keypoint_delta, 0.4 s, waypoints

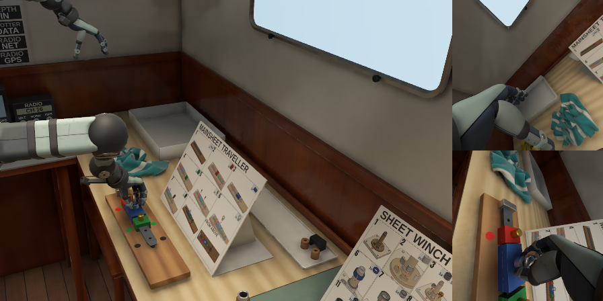R -259 767 1150, 19 98 -8, 41 0 91, 15, tips 12 25 105, 18 54 105, 3 51 105, -10 48 102. L -425 380 1431, 0 100 0, -80 0 -60, 81, tips 13 10 103, 18 -89 104, 3 -89 105, -11 -90 102. Base. Camera 1660, 1 45 89, 100 -3 0

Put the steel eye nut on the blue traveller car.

R502500501498499496502499504t500498500i500501500m500501500r500502500 L501500500499500501499501501 B500500500
